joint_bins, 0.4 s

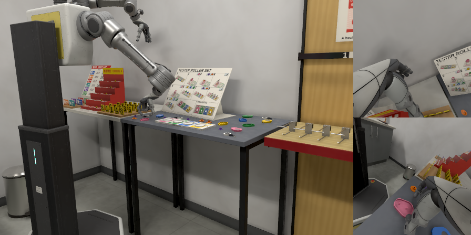R joints 15 46 -35 112 78 -74 -45, 431 -210 880, -18 0 -98, 1 100 0, 32, tips 14 17 124, 16 84 125, 7 47 80, -11 44 72. L joints 115 37 -89 78 -95 72 -112, 674 -41 1348, 0 0 -100, -100 0 0, 104, tips 9 10 133, 25 -112 135, 7 -113 135, -11 -113 131. Torso joints 891. Base. Camera -933 -1251 1196, 84 51 -19, 51 -86 -3

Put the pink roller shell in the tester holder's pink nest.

123 127 125 125 124 132 123 77 128 128 128 128 128 128 128 128 128 128 128 128 128 128 128 128 128 128 128 255 128 128 128 128 128 128 128 128 128 128 128 128 128 128 128 128
